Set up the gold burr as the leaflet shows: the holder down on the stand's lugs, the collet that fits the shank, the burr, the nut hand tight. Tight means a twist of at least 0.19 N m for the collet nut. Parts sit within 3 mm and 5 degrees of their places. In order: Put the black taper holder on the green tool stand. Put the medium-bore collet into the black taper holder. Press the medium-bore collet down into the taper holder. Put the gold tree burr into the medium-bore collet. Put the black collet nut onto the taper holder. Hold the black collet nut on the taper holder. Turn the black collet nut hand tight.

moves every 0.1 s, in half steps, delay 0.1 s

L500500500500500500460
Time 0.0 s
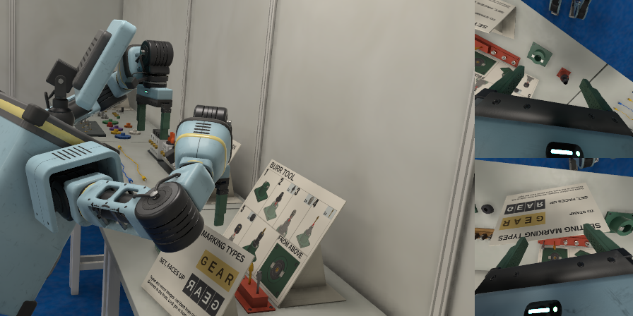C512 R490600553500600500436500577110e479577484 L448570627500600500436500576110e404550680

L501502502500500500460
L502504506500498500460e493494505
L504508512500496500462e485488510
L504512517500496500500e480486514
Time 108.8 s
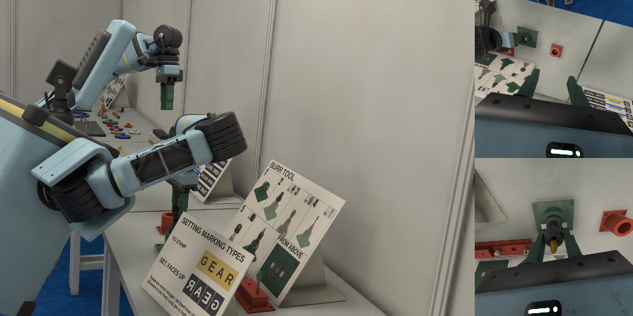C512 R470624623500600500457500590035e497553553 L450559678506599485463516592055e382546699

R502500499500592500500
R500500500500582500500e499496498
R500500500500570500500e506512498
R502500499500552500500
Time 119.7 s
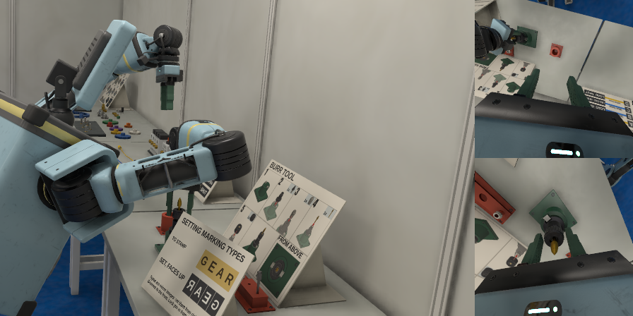C512 R470625623500600500400500499044e501563553 L450559678506599485463516592055e382546699

R500500500502406499500
R500502500500406500500
R500500500499406498500e504512502
R500500500500406500500
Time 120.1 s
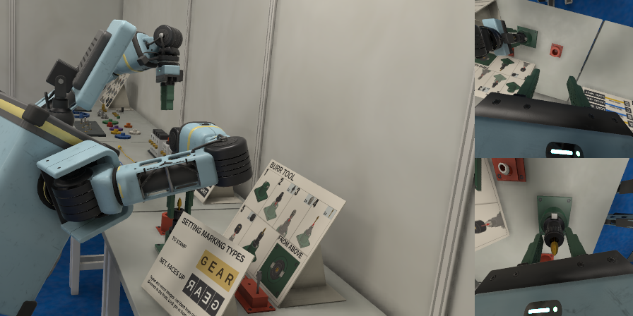C512 R470625623500600500426500433044e502566553 L450559678506599485463516592055e382546699

R500500500500406500500e504516502
R500500500500406500500
R500500500502406499500e502514503
R500500500502406499500
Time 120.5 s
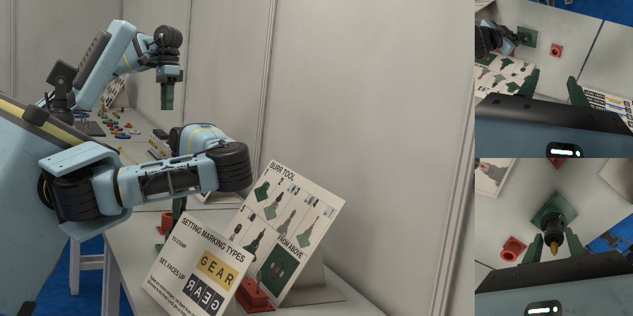C512 R470625623500600500489500401044e503569553 L450559678506599485463516592055e382546699

R500500500500406500500e504516502
R500500500500406500500
R500502500500408500500
R500500500500418500500e503512500
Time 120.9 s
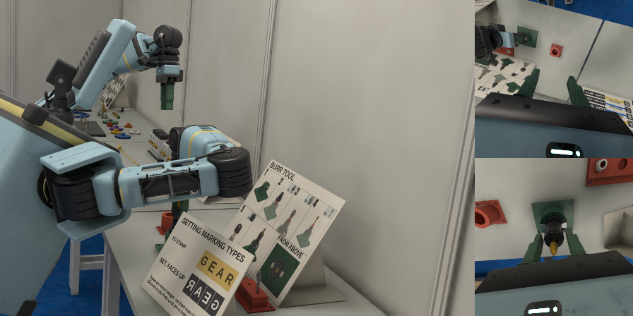C512 R470625623500600500557500418044e504572554 L450559678506599485463516592055e382545699

R500500500500430500500
R500500500500450500500
R500500500502466499500
R500500500500482500500
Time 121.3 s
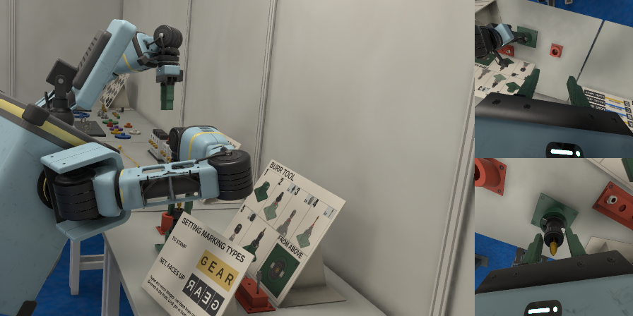C512 R471625623500600500588500453044e504573554 L450559678506599485463516592055e382545699

hold
hold
R500500500500502500494
hold
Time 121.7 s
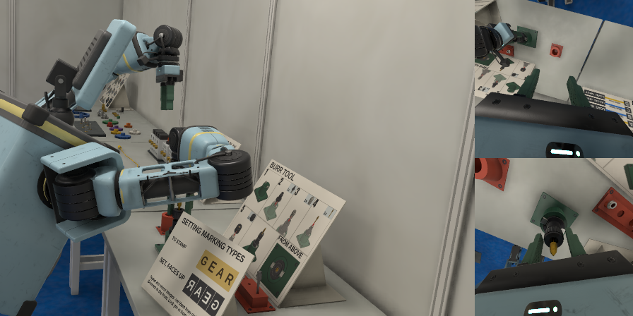C512 R471625623500600500590500457044e504573554 L450559678506599485463516592055e382545699

R500500500500500500494
hold
R500500500500500500494
hold
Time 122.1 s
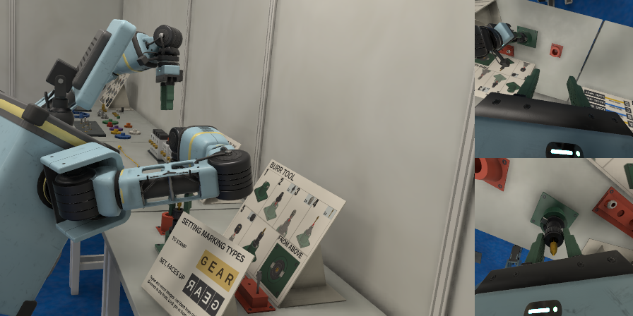C512 R470625623500600500590500457035e504573554 L450559678506599485463516592055e382545699

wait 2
R500500500500512500500e501508502
R500500500500526500500
R500500500500544500500
R500500500500562500500
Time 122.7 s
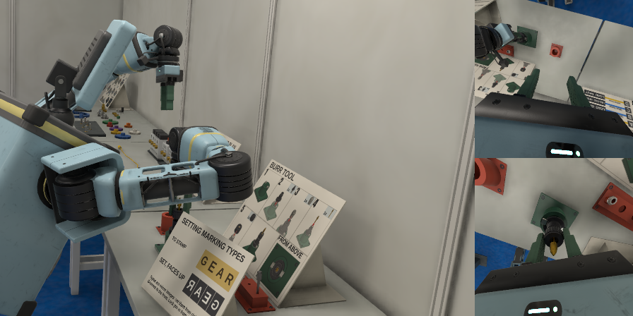C512 R470625623500600500586500449035e504574554 L450559678506599485463516592055e382546699

R500500500500578500500e497488500
R500500500500588500500
R500500500500592500500e499494498
R500500500500594500500
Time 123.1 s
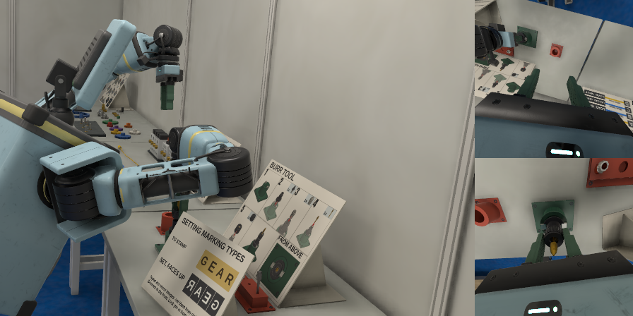C512 R470625623500600500545501411035e504571553 L450559678506599485463516592055e382545699

R500500500500594500500
R500500500500594500500e497488500
R500500500500594500500
R500500500500596500500e497490500
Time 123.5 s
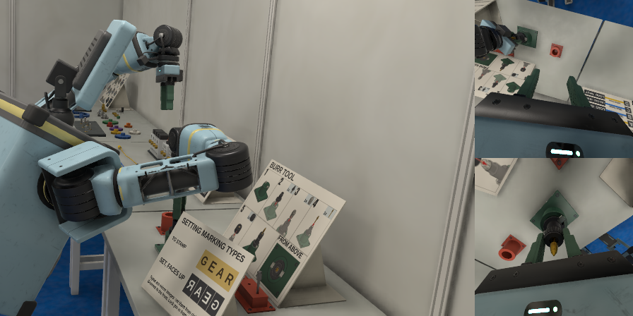C512 R470625623500600500475500403035e503569553 L450559678506599485463516592055e382545699

R500500500500594500500
R500500500500594500500
R501500502500596500500e497488500
R501500502500594500500
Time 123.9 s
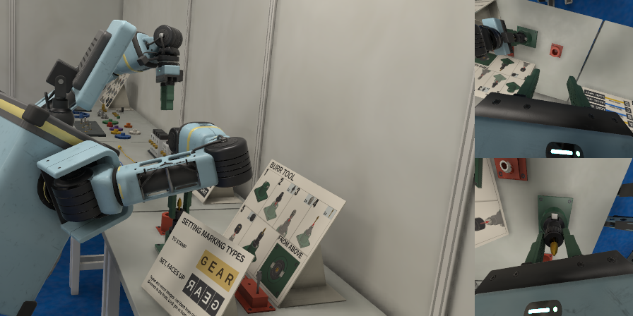C512 R470625623500600500417501444035e502565553 L450559678506599485463516592055e382546699

R501500502501594502500
R501500502501594502500e494486499
R501500502500594500500
R500500500500594500500e494484499
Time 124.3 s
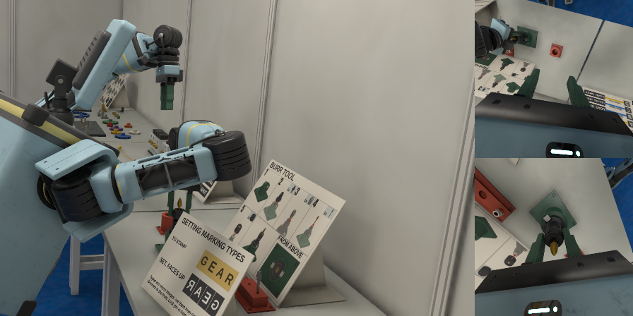C512 R470625623500600500401500513035e501562553 L450559678506599485463516592055e382546699

R500500500500596500500
R500500500500596500500e494484499
R501500502501594502500
R501500502501594502500e494486499
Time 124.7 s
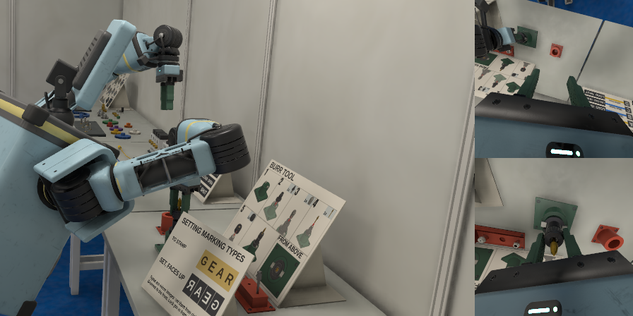C512 R470625623500600500435500576035e500559553 L450559678506599485463516592055e382545699

R500500500500594500500
R500500500500592500500e493484500
R500500500500582500500
R501500502500570500500
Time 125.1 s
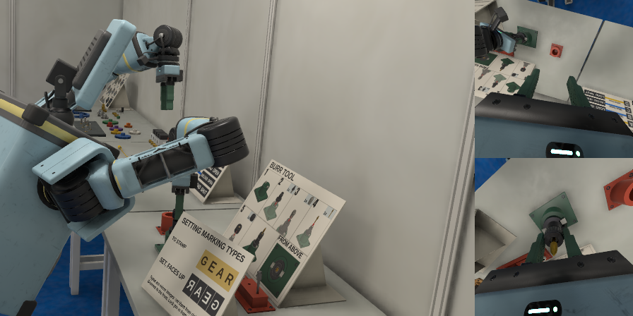C512 R471625623500600500500500600035e498555553 L450559678506599485463516592055e382545699

R501500502500552500500
R501500502500534500500
R501500502500516500500
hold
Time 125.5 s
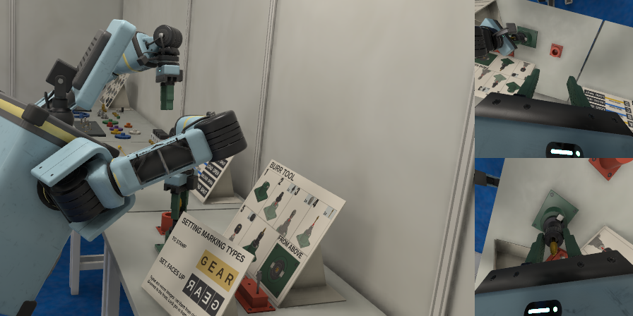C512 R471625623500600500540500592035e497552553 L450559678506599485463516592055e382545699

hold
R500500500500500500514
R500500500500500500509
hold
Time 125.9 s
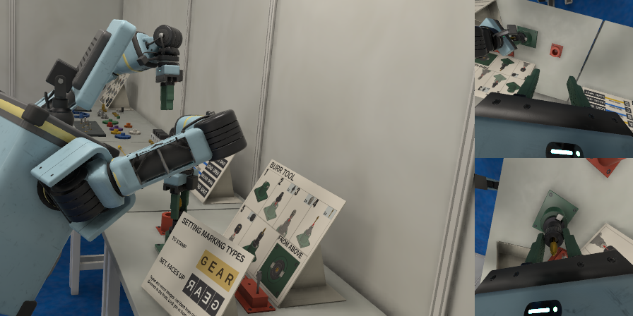C512 R471625623500600500542500591036e497552553 L450559678506599485463516592055e382545699

hold
R500500500
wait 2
R500500500500488500500e505508497
R500500500500474500500
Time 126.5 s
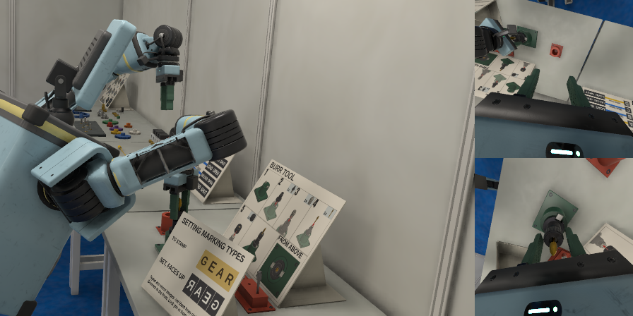C512 R471625623500600500541500591044e497552553 L450559678506599485463516592055e382545699

R502502499500456500500
R502500499500438500500
R500500500500422500500e510520498
R498500501500412500500
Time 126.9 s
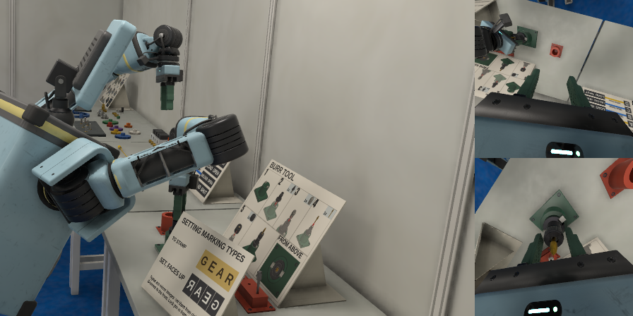C512 R471625623500600500503500600044e498554553 L450559678506599485463516592055e382546699

R500500500500408500500
R500500500500406500500e509520499
R500500500500406500500
R500500500500406500500e507520500
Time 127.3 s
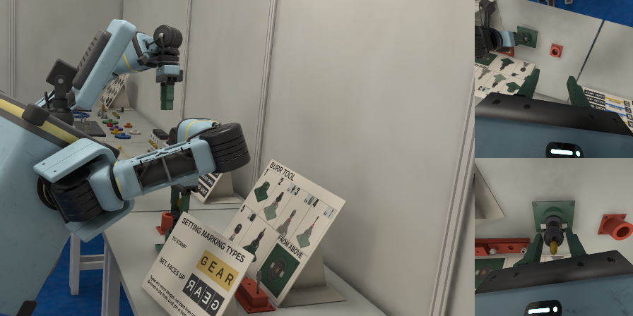C512 R471625623500600500437500578044e500558553 L450559678506599485463516592055e382545699

R500500500500406500500
R500500500500406500500
R500500500500406500500e507518500
R500502500500406500500
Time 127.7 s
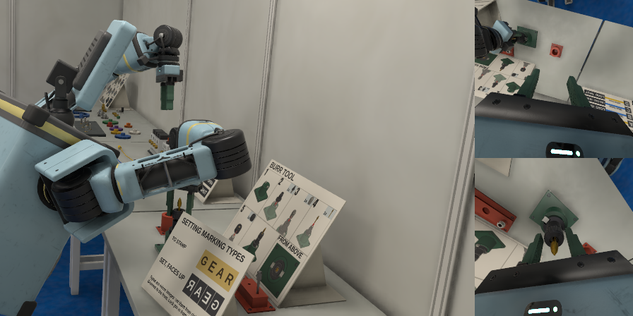C512 R470625624500600500401500517044e501562553 L450559678506599485463516592055e382546699

R500502500500406500500
R500500500500406500500e506518501
R500500500500406500500
R500500500500406500500
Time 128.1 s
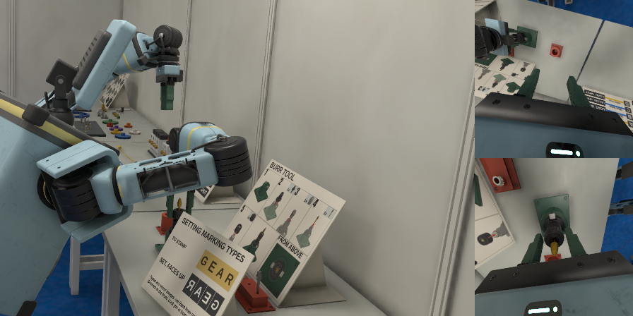C512 R470625623500600500415500447044e502566553 L450559678506599485463516592055e382546699

R500500500502406499500e503512500
R500500500502404499500
R500500500500406500500e504516502
R500500500500406500500
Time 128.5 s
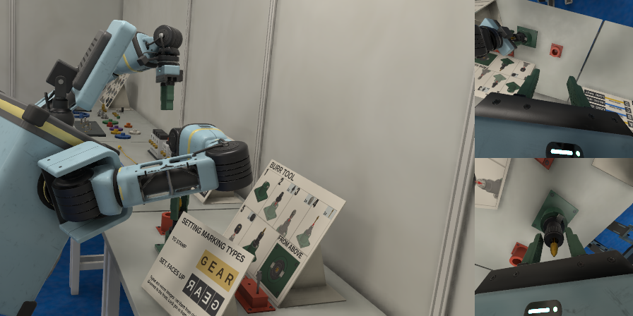C512 R470625623500600500472500404044e503568553 L450559678506599485463516592055e382546699

R500500500500406500500e504516502
R500500500500406500500
R500500500500406500500e503510500
R500500500502408499500
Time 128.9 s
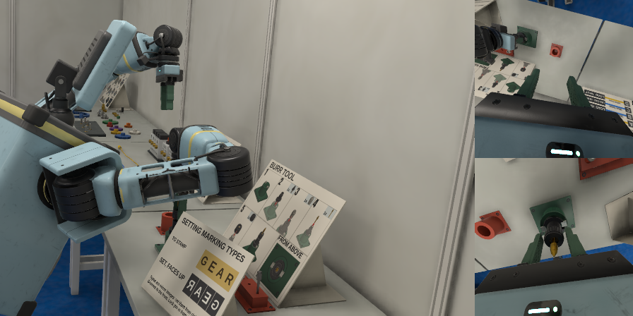C512 R470625623499600500542500409044e504571553 L450559678506599485463516592055e382546699

R500500500502418499500e503514500
R500500500500430500500
R500500500500448500500
R500500500500466500500
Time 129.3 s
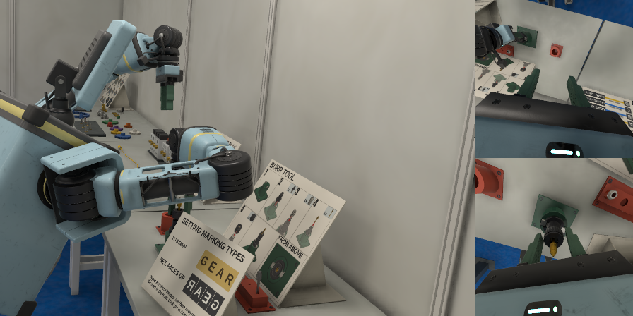C512 R471625623500600500585501447044e504574554 L450559678506599485463516592055e382546699

R500500500500484500500
hold
hold
R500500500500500500494
hold
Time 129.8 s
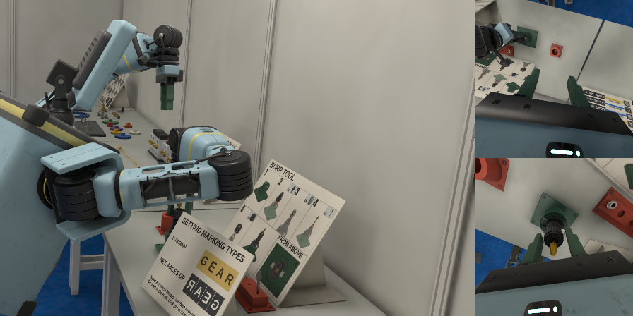C512 R471625623500600500590500457044e504574554 L450559678506599485463516592055e382546699

R500500500500500500494
hold
R500500500500500500494
hold
